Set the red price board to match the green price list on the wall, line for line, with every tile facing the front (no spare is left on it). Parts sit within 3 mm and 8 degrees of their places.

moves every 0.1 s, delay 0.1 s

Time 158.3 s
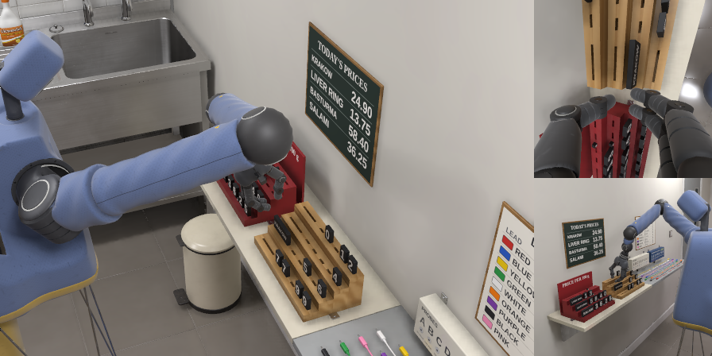C535 R504824674539591516417542464023t500476677i515521678m485522678e497702565

R507507447e493520437
R507509448e491524437
R507515452e491528443
R507521459e492529451
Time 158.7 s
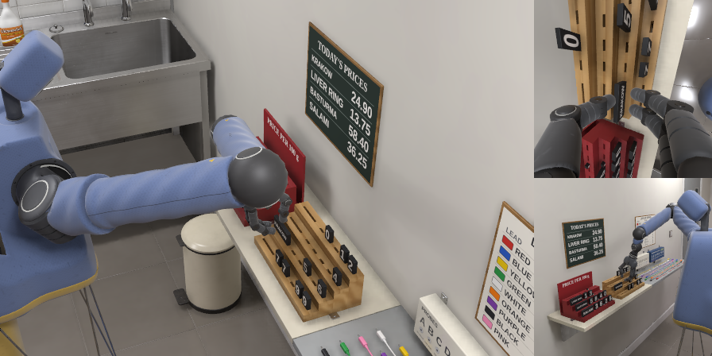C535 R508829652539591516417542464023t500476677i515521678m485522678e494711540

R504523474
R502520489
R500511498
hold
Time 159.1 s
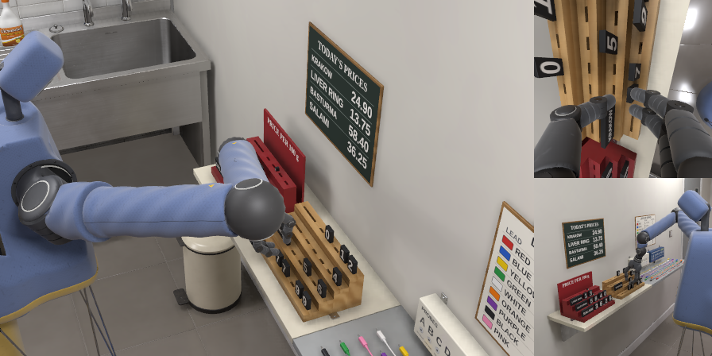C535 R510837645539591516416542464023t500476677i515521678m485522678e494718533

hold
hold
R499504500
R499511501
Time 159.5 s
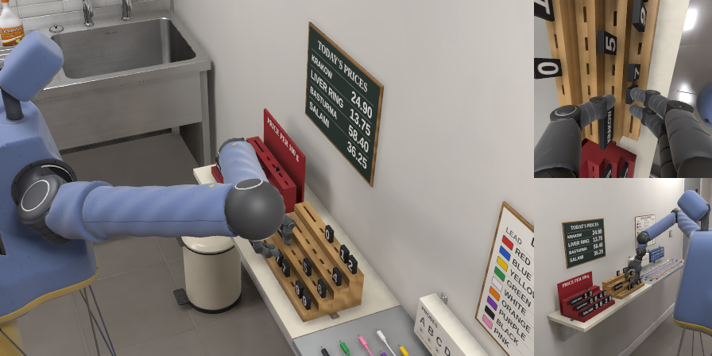C535 R510838645539591516416542464023t500476677i515521678m485522678e494719533

R498515501e506520497
R498516501500500500500e507528494
R498515499
R499511499
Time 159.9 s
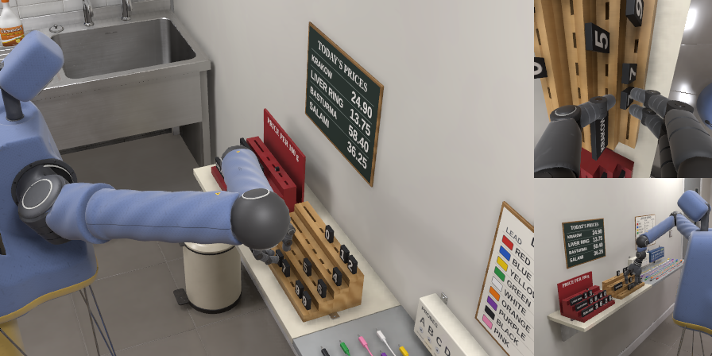C535 R510845645538591516416541464023t500476677i515521678m485522678e497726533

R498505501
R498501501
hold
hold
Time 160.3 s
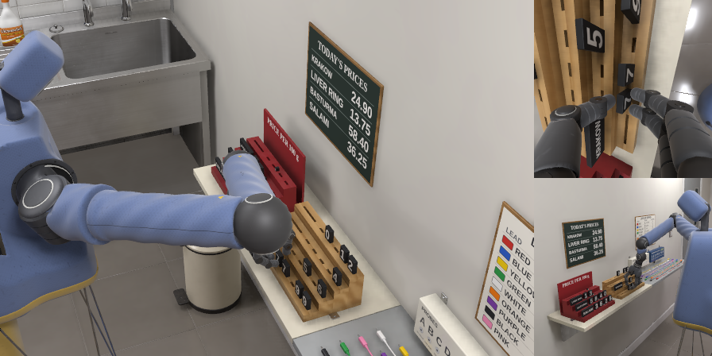C535 R510847645538591516416542464023t500476677i515521678m485522678e497728534

Rt500505500i500496501m500494500
hold
Rt500505500i500495500m500494500
Rt500506500i500494500m500494500
Rt500501500i500494500m500499500
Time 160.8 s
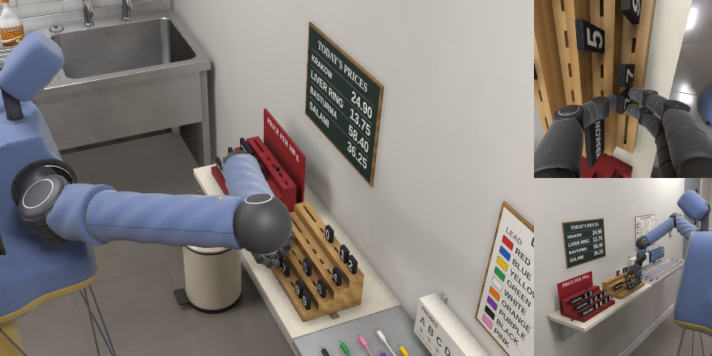C535 R510846645539591516416542464014t500480677i515518679m485516679e497728534

Rt500504499i500497499m500497499
Rt500510496i500494497m500493497
Rt500515493i500491495m500489495
R499496501t500516493i500490496m500488495
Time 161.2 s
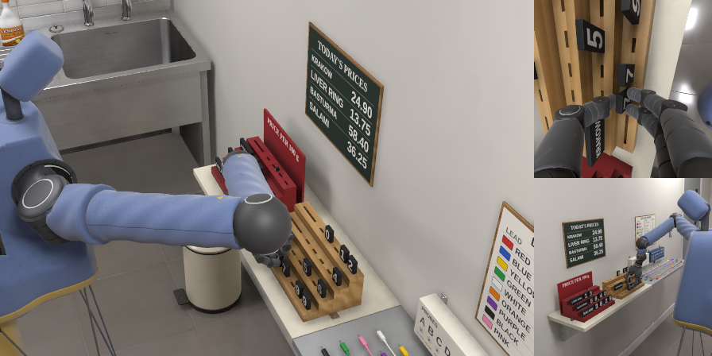C535 R510846645539591516416542464012t500481677i515515678m485515679e497728534

R499490501t500515494i500489496m500487495
R499481501
R498473501
R497465505500500500500e492483496
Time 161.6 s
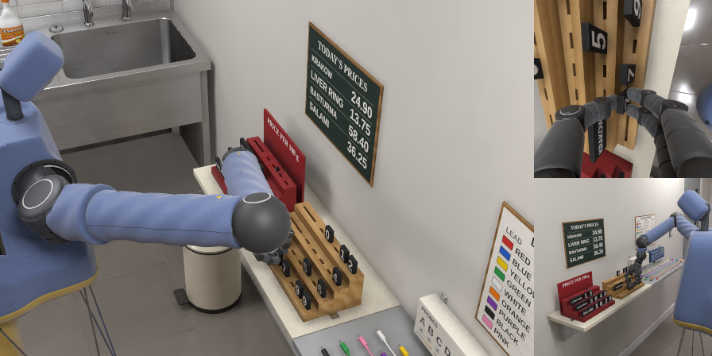C535 R510842645538591516416541464007t500485676i515515678m485514678e495725532

R495458513e493474505
R494458527499500502500
R494466541498500504500
R495477550497500506500e510475551
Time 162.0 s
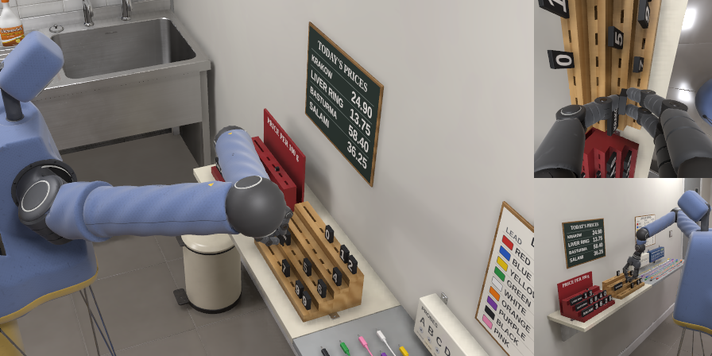C535 R508826652537592515416540464007t500485676i515515678m485514678e495712542

R495485555497500506500e511480556
R495487556497500507500e510485557
R494488555497500508500e508489555
R494488554497500508500e506491554
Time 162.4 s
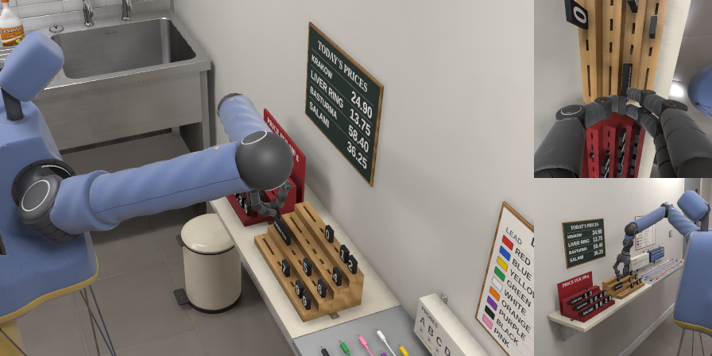C535 R506820675527596510412529463007t500485676i515515678m485514678e499704567

R494488555498500508500e505494554
R494489555498500508500e503496554
R495489555498500507500e500495555
R494492555497500506500t500511495i500489495e492486558
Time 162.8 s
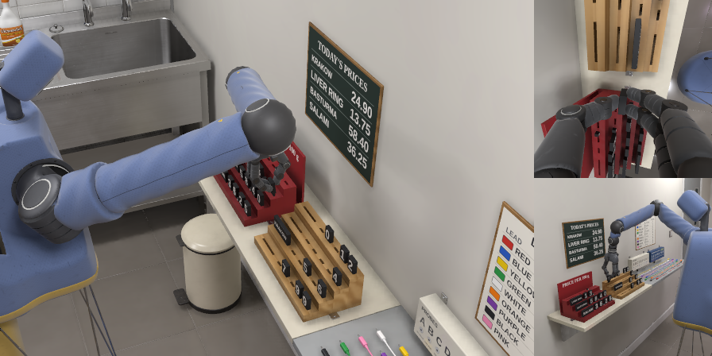C535 R503816698516599506409517462007t500485676i515515678m485514678e499700592

R495494555498500506500e489487558
R495504549499500504500e495501550
R496518536500500502500e503515538
R498526521500500501500e506519524
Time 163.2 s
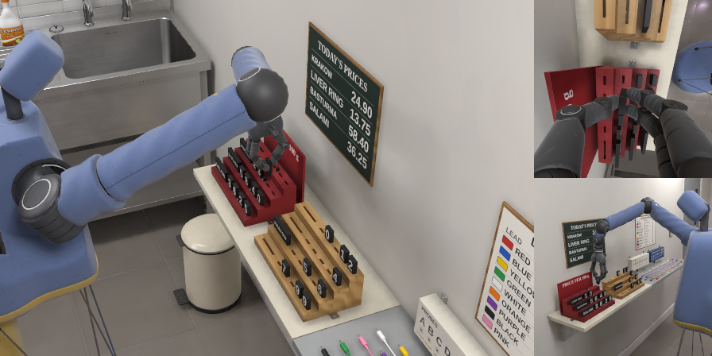C535 R501816720508600502408508462007t500485675i515514678m485514678e497699614

R499523508
R498514502
R498504500
hold
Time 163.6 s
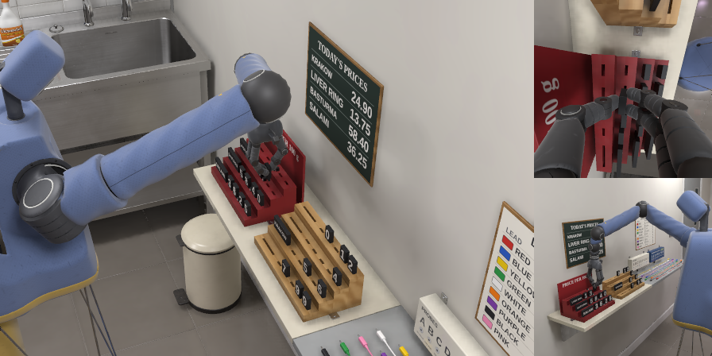C535 R501825723507600502408507462007t500485675i515514678m485514678e498703617

hold
R499503500500498500500
R500506499500497501500
R500507499
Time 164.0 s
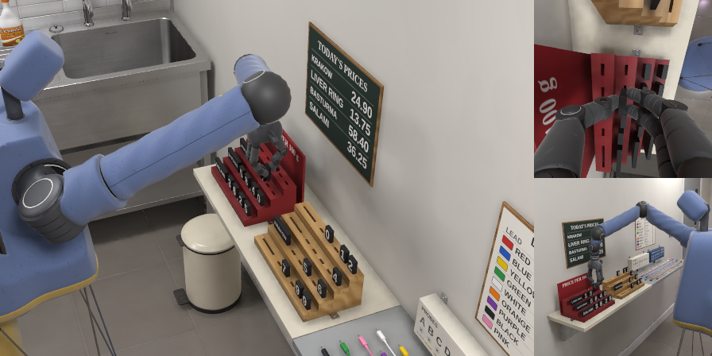C535 R501826723507600503409507460007t500485675i515514678m485514678e499704617

R499506500500499500500
R498505501
R498504501
R499504501
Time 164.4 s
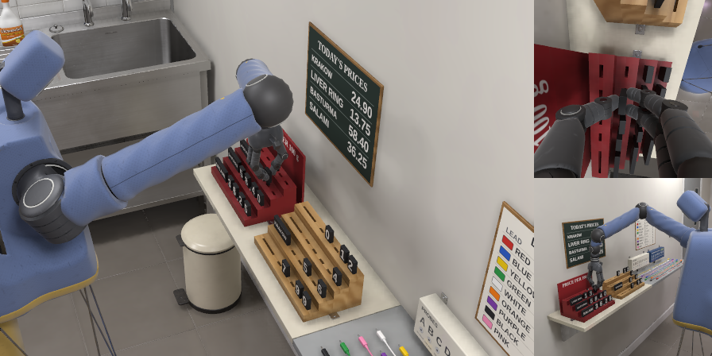C535 R502829723506600503409507459007t500485675i515514678m485514678e499705617

R499505500
hold
hold
Rt500510496i500488495m500488495
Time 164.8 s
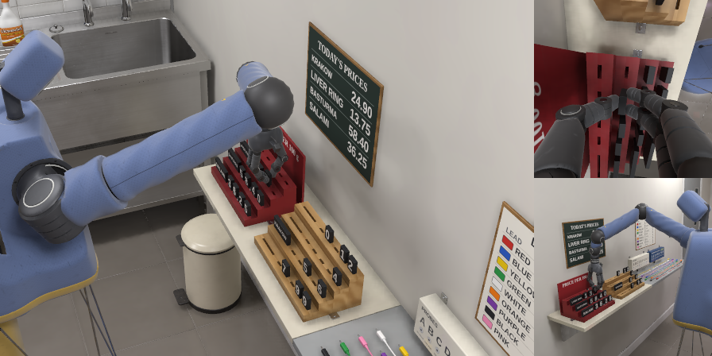C535 R502831723506600503409507459007t500485675i515515678m485514678e500706617

hold
R498499501500500499500
R498501500502500494500t500508498i500490496m500490496
R497502500505500488500t500507498i500491496
R496503499507500485500t500506498i500492497m500491497
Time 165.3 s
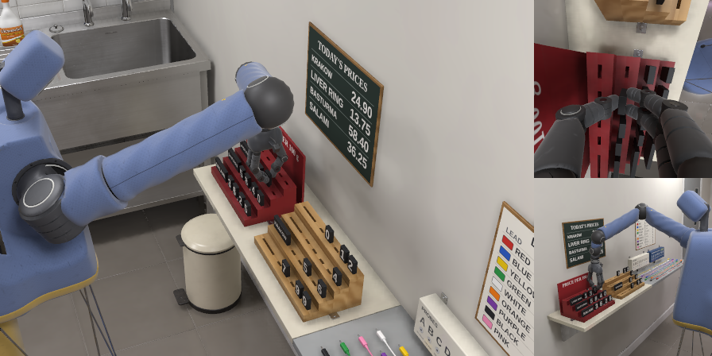C535 R502831723512599505410513459007t500484676i515514678m485514678e500706616

R496503499507500484500m500492497e497494500
R496504500506500484500i500493497
R497503500506500485500t500506498
R498502501504500490500i500494498m500493498
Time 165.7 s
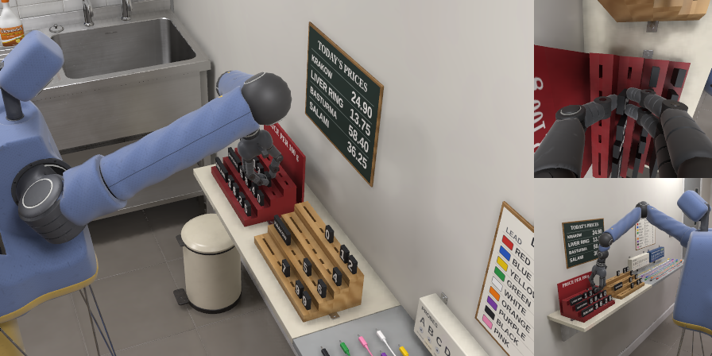C535 R500833723533593514415536461009t500483677i515514677m485514678e498703618

hold
hold
Rt500505498i500496499m500495498
Rt500502499i500498499m500498499
Rt500499500i500501500m500501500
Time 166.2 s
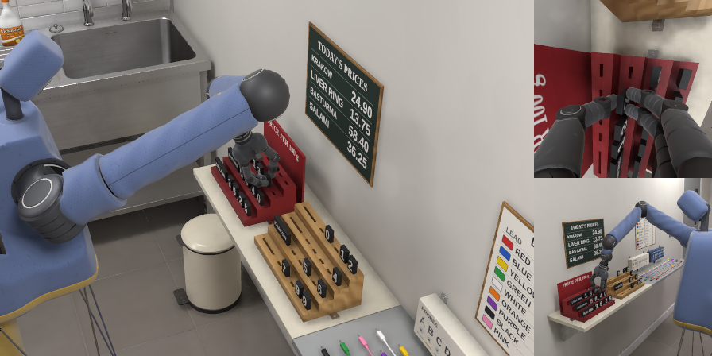C535 R500833723538591516417542462009t500482677i515515677m485514678e498703618

Rt500497500i500502500m500502500
Rt500496500i500503500m500503500
Rt500494500i500503500m500503500
R500499500t500492501i500505500m500505500
Ri500505500m500505500
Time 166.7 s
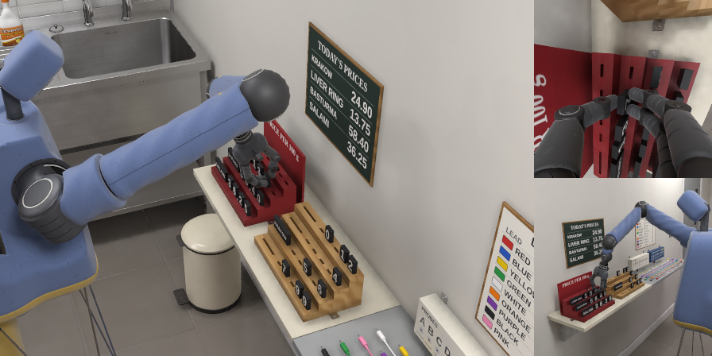C535 R500833723539591516418542462014t500482675i515519677m485518678e498703619

R500498500t500491502i500502501m500503500
R500492500t500491502
R499485500
R497473498t500501500
